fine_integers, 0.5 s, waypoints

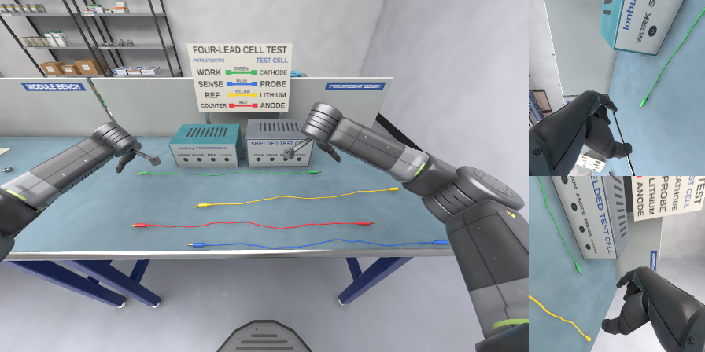R 584 -222 188, 10 -65 -75, 99 16 0, 46, tips 15 5 125, 15 88 126, 6 44 75, -10 40 66, -22 39 60. L 609 506 119, -1 65 -76, -100 -1 0, 46, tips 15 -5 125, 15 -88 126, 6 -44 74, -10 -40 67, -21 -39 60. Base. Head 0 40. Camera 104 2 523, 73 0 -68, 0 -100 0
58365,-22183,18755,16382,19195,-6198,4573,1532,547,12467,1540,8850,12558,629,4391,7455,-968,3973,6640,-2150,3853,6019,60919,50552,11919,-18185,18046,6750,4563,1531,-545,12467,1541,-8847,12559,611,-4368,7427,-998,-3976,6654,-2150,-3854,6014,0,0,0,-15,6986

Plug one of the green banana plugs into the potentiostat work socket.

59845,-21498,14916,16509,18784,-6588,1859,1529,2493,12466,1541,7229,12564,624,4363,7517,-969,3980,6630,-2133,3852,6010,62410,50610,9943,-18124,17973,6862,1848,1528,-2492,12466,1543,-7227,12565,613,-4368,7417,-1003,-3979,6631,-2131,-3855,6013,-2,-9,3,-12,6985
